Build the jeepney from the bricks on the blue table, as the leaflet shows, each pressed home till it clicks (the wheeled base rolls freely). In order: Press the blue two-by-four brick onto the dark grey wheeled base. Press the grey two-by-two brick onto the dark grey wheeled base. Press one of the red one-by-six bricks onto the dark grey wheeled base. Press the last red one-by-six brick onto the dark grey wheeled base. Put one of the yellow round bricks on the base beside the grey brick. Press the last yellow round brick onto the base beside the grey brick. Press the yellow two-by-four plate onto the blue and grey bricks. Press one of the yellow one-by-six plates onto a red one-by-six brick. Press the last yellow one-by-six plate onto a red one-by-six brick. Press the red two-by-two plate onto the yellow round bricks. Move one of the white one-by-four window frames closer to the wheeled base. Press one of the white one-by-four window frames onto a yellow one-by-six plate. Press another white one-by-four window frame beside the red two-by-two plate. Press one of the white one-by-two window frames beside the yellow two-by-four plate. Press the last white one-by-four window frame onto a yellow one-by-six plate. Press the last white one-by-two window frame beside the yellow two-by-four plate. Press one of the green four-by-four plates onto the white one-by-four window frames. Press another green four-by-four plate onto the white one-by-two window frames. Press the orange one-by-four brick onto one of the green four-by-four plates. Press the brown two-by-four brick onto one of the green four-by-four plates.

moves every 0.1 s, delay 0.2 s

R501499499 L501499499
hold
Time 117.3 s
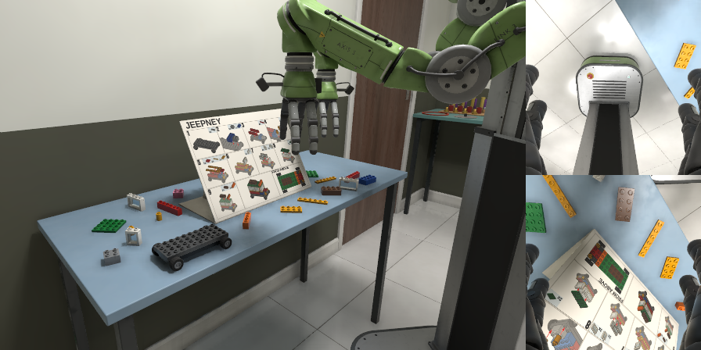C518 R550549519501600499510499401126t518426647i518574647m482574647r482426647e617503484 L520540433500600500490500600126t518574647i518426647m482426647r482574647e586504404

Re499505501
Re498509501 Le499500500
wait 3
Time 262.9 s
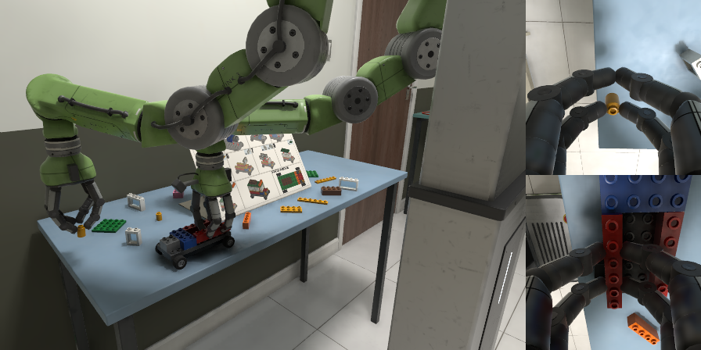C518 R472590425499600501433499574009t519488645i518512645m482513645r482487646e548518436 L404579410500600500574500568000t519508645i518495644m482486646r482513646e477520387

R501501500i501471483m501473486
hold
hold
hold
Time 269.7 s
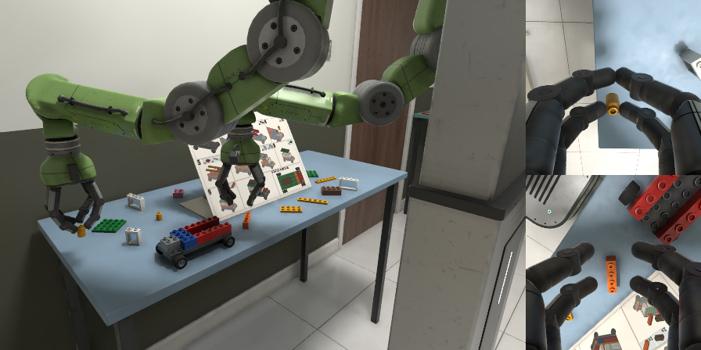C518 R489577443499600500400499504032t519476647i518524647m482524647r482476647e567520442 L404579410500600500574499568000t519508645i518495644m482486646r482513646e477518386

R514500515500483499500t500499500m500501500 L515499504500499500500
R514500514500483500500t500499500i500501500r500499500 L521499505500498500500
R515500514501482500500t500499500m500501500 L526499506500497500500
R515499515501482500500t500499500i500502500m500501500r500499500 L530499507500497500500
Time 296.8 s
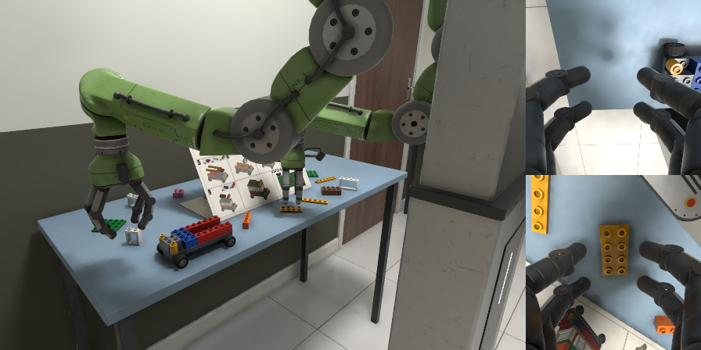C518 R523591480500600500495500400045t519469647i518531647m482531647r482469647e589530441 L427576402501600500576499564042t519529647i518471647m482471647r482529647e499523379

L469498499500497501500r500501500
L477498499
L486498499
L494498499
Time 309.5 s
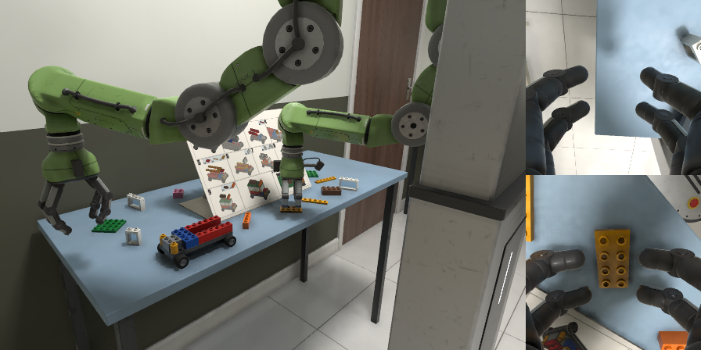C518 R522598480500600500495500400040t519470631i518526630m482526629r482474630e589531441 L408576406500600500570500571045t519531647i518470647m482469647r482530647e482518384

R501504500500501500500i500501500r500499500
R501506500t500501500
R501507500t500501500
R501507499i500499500m500499500r500501500
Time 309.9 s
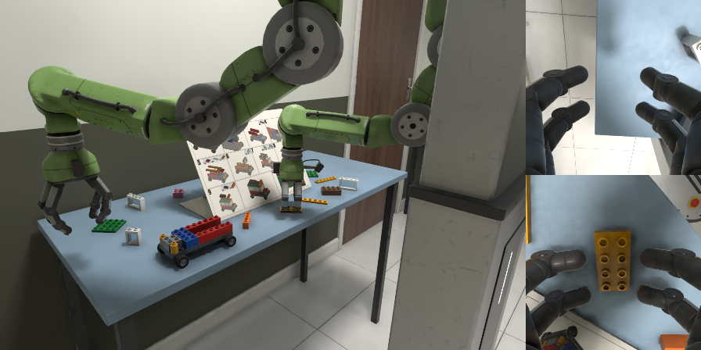C518 R522600480500600499494500400041t519471630i518529630m482528630r482472630e589532441 L408576406500600500570500571045t519531647i518470647m482469647r482530647e482518384

R501506499
R501505500
R501504500
R501503500
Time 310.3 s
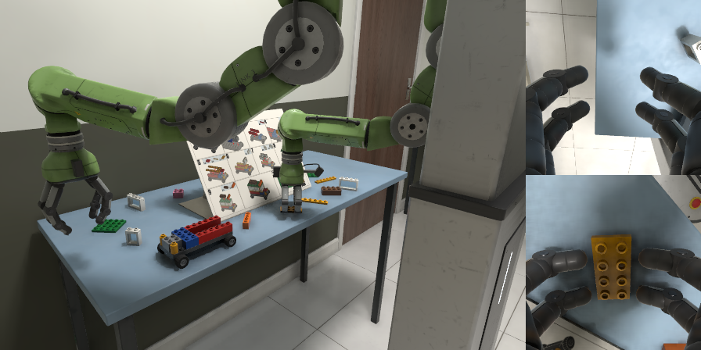C518 R522603480501600499494500400040t519472630i518528630m482528630r482472630e589532441 L408576406500600500570500571045t519531647i518470647m482469647r482530647e482518384

R501502500
R501501500
hold
hold
R501501500t500505500i500495500m500496500r500505500
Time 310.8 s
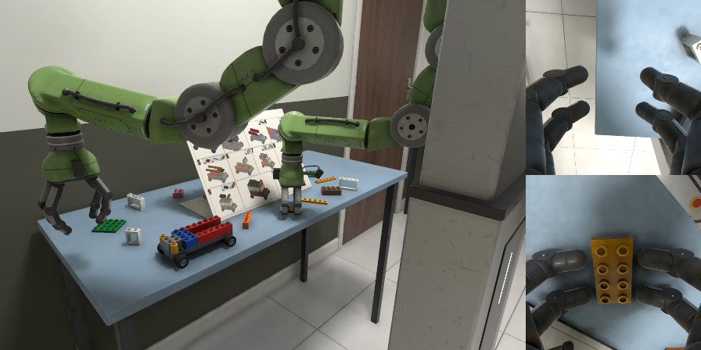C518 R522604480500600500494500400039t519472630i518528630m482527630r482473630e588532441 L408576406500600500570500571045t519531647i518470647m482469647r482530647e482518384

hold
Rm500496500
Ri500496501m500496501r500504501
Rt500502501i500496501m500496501r500504501
Rt500502500i500496500m500496500r500504500
Rt500499499i500499499m500499499r500502499
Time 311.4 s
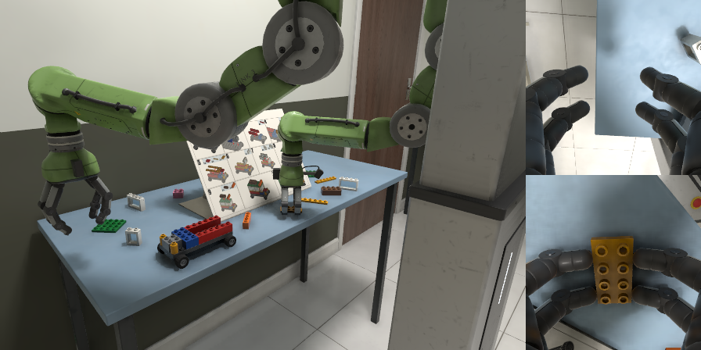C518 R522604480500600500494500400030t519477630i518523630m482523630r482478630e588532441 L408576406500600500570500571045t519531647i518470647m482469647r482530647e482518384

Rt500501499i500496498m500496498r500505498
Rt500501499i500495498m500495498
Rt500502499i500496498r500505498
hold
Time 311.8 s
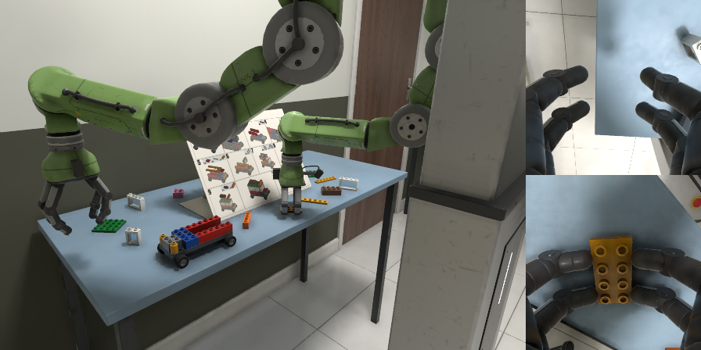C518 R522604480500600500494500400028t519477630i518521630m482522630r482479630e588532441 L408576406500600500570500571045t519531647i518470647m482469647r482530647e482518384

Ri500497499m500496499
R502500499
R501498499
R501497500
R501495500
R501494500
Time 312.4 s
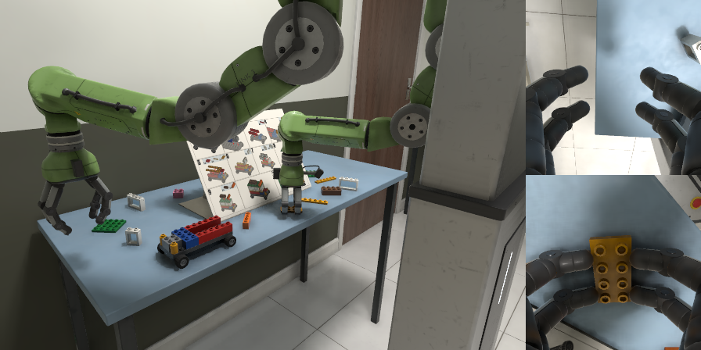C518 R522603480500600500494500400026t519478629i518520630m482521630r482479630e589532441 L408576406500600500570500571045t519531647i518470647m482469647r482530647e482518384

R500494500
R501494500
R501495500
R501496500
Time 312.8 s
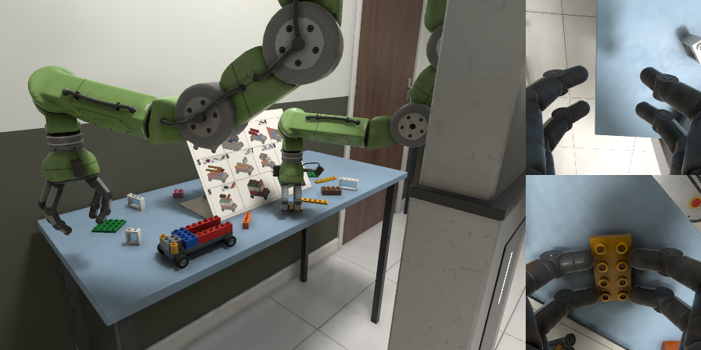C518 R522601480501600500494500400026t519478629i518520630m482521630r482479630e589532441 L408576406500600500570500571045t519531647i518470647m482469647r482530647e482518384

hold
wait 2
Rm500497498
hold
R500498499
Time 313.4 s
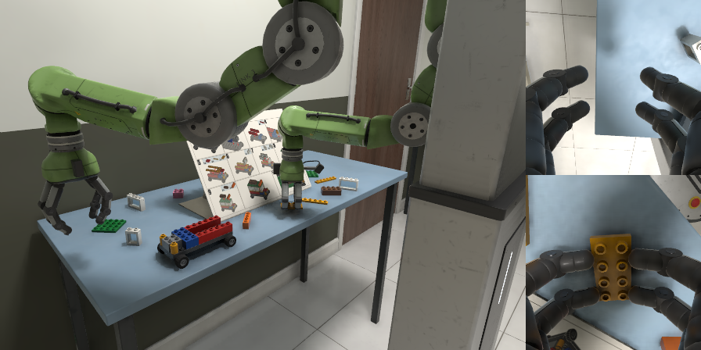C518 R522600480500600500494500400026t519478629i518520630m482521630r482480630e589532441 L408576406500600500570500571045t519531647i518470647m482469647r482530647e482518384

R500496499
R499493498
R498490498
R496487497
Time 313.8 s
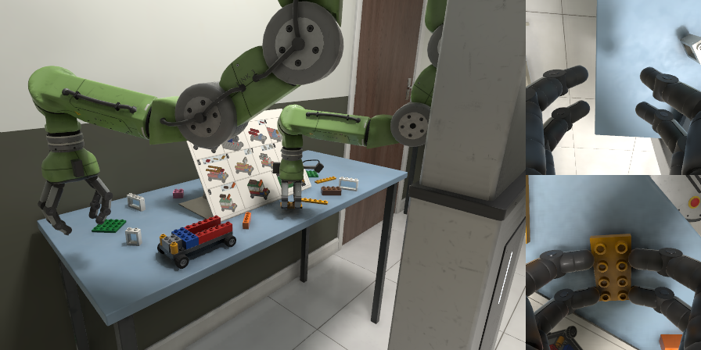C518 R522599479501600500494500400026t519478630i518520630m482521630r482480630e589531441 L408576406500600500570500571045t519531647i518470647m482469647r482530647e482518384

R495484497
R494482496
R492481494499501500500
R490481491499502500500
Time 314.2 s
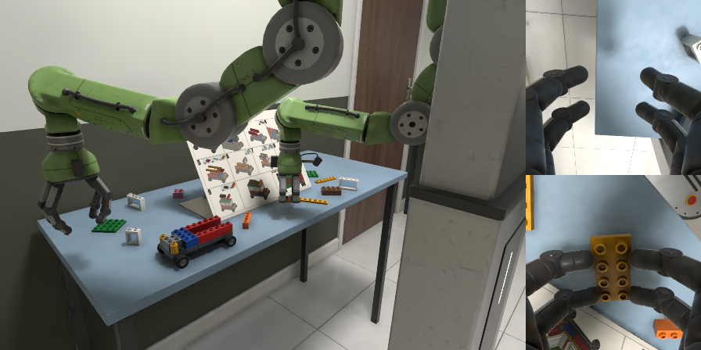C518 R519592478500600500494500400026t519478630i518520630m482521630r482480630e588530442 L408576406500600500570500571045t519531647i518470647m482469647r482530647e482518384

R487483488500504500500
R483487484500506500500
R480491480500508500500
R478495478500510500500
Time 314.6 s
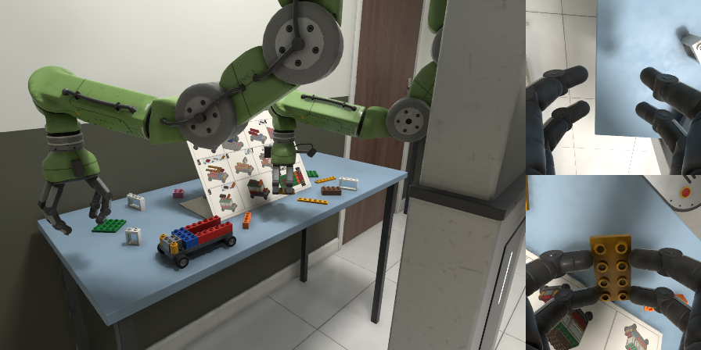C518 R513586473500600500488500401026t519478630i518520630m482521630r482480630e585529443 L408576406500600500570500571045t519531647i518470647m482469647r482530647e482518384

R477497477499511500500
R477499476499512500500
R477498476499512501500
R477498476500511501500
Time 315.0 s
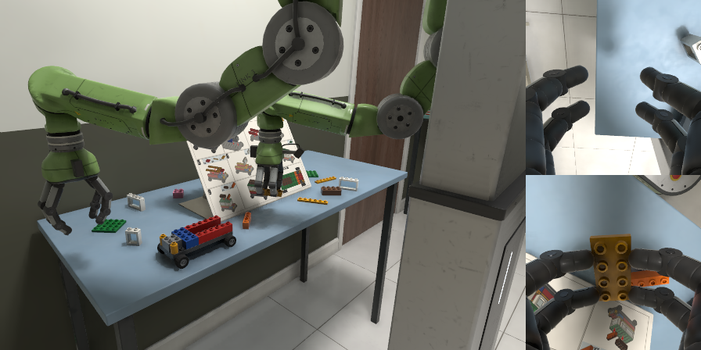C518 R503584463501600500473500404026t519478630i518520630m482521630r482480630e578527444 L408576406500600500570500571045t519531647i518470647m482469647r482530647e482518384

R477498477500511501500
R477498476499511500500
R477498475499511500500
R477497476499511501500
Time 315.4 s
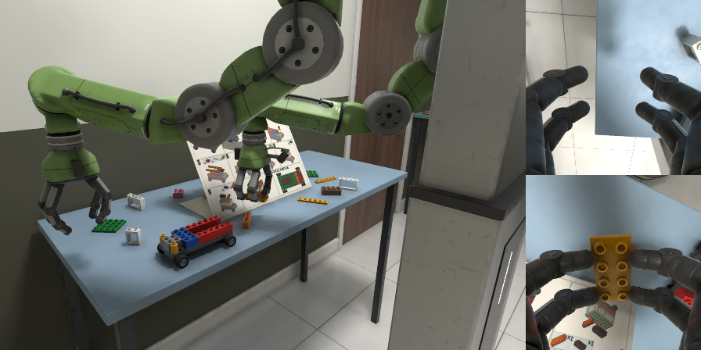C518 R493584453501600500457500410026t519478630i518520630m482521630r482480630e569526444 L408576406500600500570500571045t519531647i518470647m482469647r482530647e482518384

R477497476500511501500
R477498476500511501500
R477498476500512501500
R478498477499512501500m500497499
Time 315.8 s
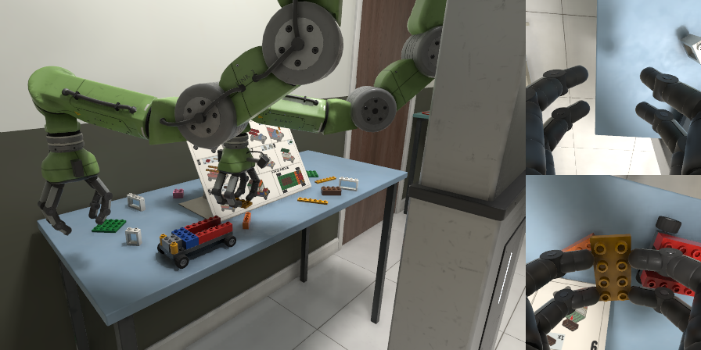C518 R483583443500600500443500418026t519478630i518520630m482521630r482480630e560523442 L408576406500600500570500571045t519531647i518470647m482469647r482530647e482518384

R478498477499511500500
R479499478500509500500
R480499479500508501500
R482500481499507501500
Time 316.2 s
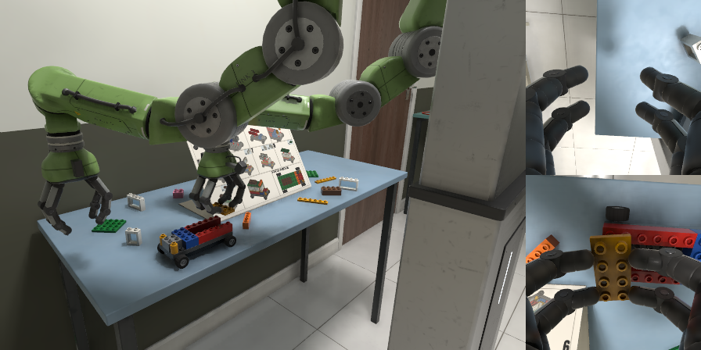C518 R473583433501600500430500428026t519478630i518520630m482521630r482480630e549519439 L408576406500600500570500571045t519531647i518470647m482469647r482530647e482518384

R484501483499505501500
R486502486500503501500
R488503487
R489503488
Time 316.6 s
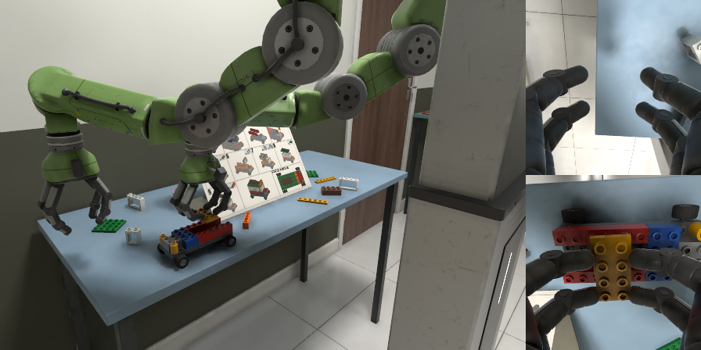C518 R465584426500600499425500434026t519478630i518520630m482521630r482480630e541515436 L408576406500600500570500571045t519531647i518470647m482469647r482530647e482518384

R490503489
R491503490
R492502491
R493501492
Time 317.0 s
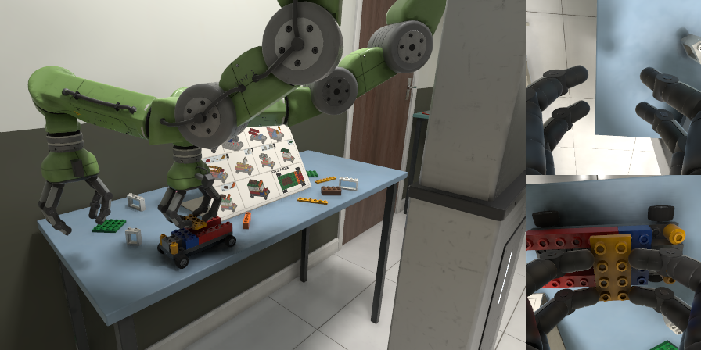C518 R460586421500600500425500434026t519478630i518520630m482521630r482480630e536512434 L408576406500600500570500571045t519531647i518470647m482469647r482530647e482518384

R495501494
R497501496
R499501498500501500500
R500500499
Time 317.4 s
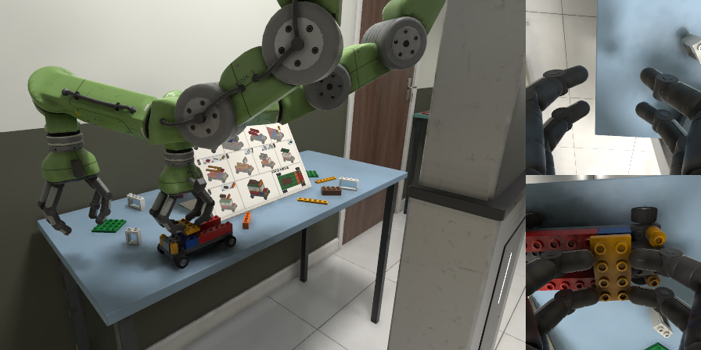C518 R457587419500600499425500434026t519478630i518520630m482521630r482480630e532510432 L408576406500600500570500571045t519531647i518470647m482469647r482530647e482518384

hold
hold
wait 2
R501500500
R501501500
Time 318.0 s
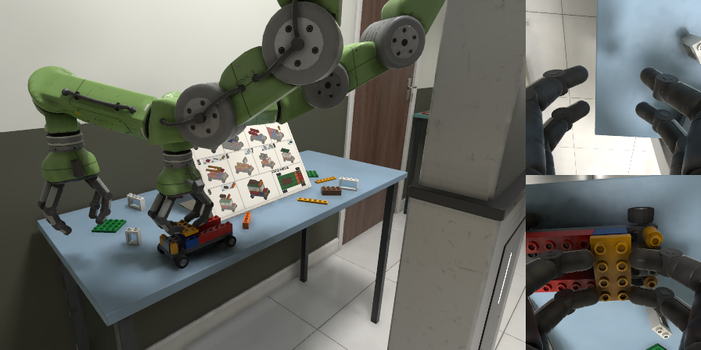C518 R457587419500600499424500435026t519478630i518520630m482521630r482480630e532509432 L408576406500600500570500571045t519531647i518470647m482469647r482530647e482518384

R501501501
R501502502
R501502502499500501500
R501502501
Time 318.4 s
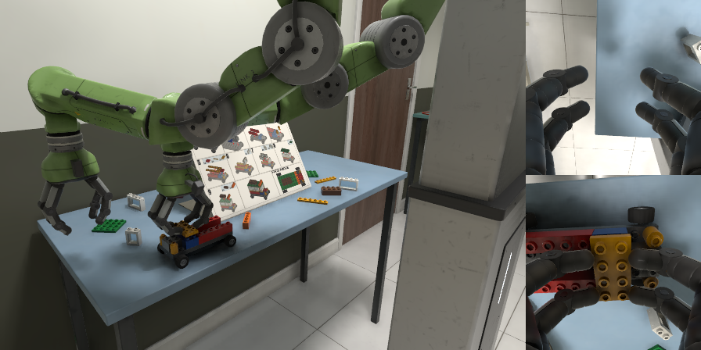C518 R457588419500600499424500435026t519478630i518520630m482521630r482480630e531509432 L408576406500600500570500571045t519531647i518470647m482469647r482530647e482518384

R501502501
Re497502499
R501500500
hold
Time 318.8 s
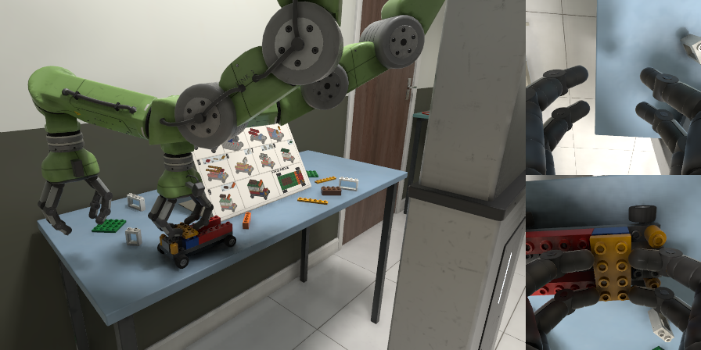C518 R457589419500600499424499435026t519478630i518520630m482521630r482480630e531510432 L408576406500600500570500571045t519531647i518470647m482469647r482530647e482518384

R501499500
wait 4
R501500501
R501500501500501500500
R501500500
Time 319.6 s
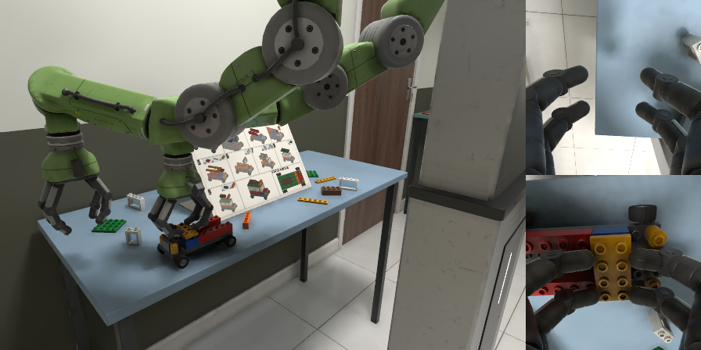C518 R456589419500600499424499435026t519478630i518520630m482521630r482480630e531510432 L408576406500600500570500571045t519531647i518470647m482469647r482530647e482518384

R501500500500500500500
R502501500
hold
hold
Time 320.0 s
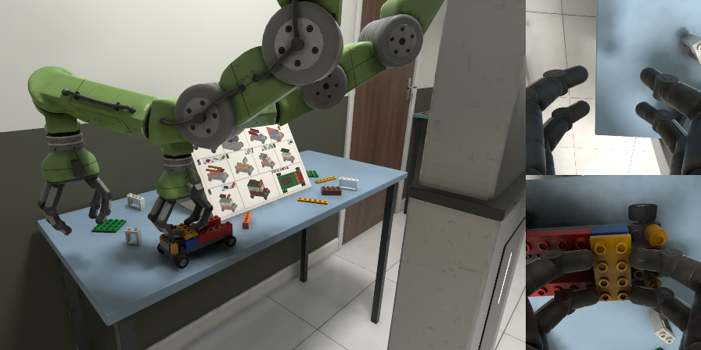C518 R456589419500600499424499435026t519478629i518520629m482521630r482480630e531510432 L408576406500600500570500571045t519531647i518470647m482469647r482530647e482518384

hold
hold
hold
hold
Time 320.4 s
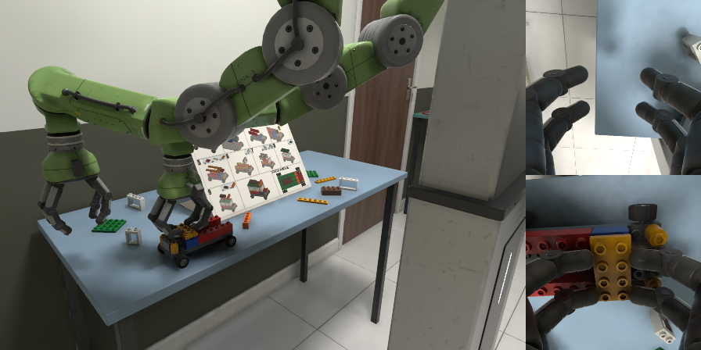C518 R456589419500600499424499435026t519478629i518520629m482521630r482480630e531510432 L408576406500600500570500571045t519531647i518470647m482469647r482530647e482518384

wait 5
R503500499
hold
hold
hold
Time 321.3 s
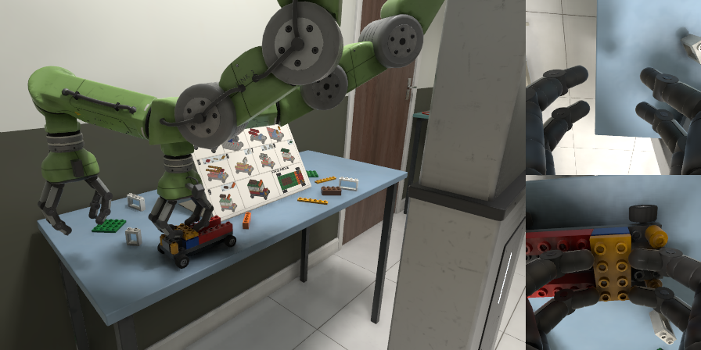C518 R457589419500600499424499435026t519478629i518520629m482521630r482480630e531510432 L408576406500600500570500571045t519531647i518470647m482469647r482530647e482518384

R501500500r500504498
hold
hold
R502501500t500500501
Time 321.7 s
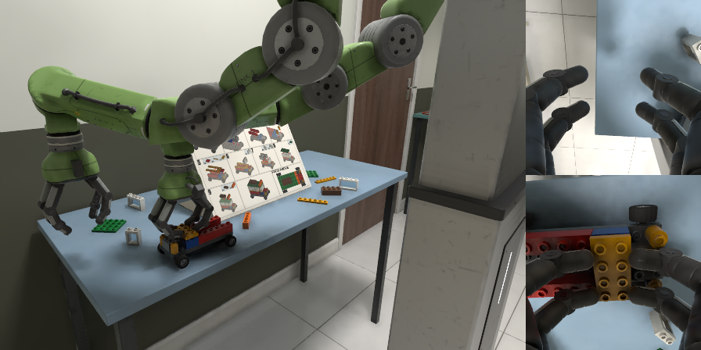C518 R456589419500600499424499435026t519478629i518520629m482521630r482480630e531510432 L408576405500600500570500571045t519531647i518470647m482469647r482530647e482518384

hold
R502502500
R503503500
Rt500501500
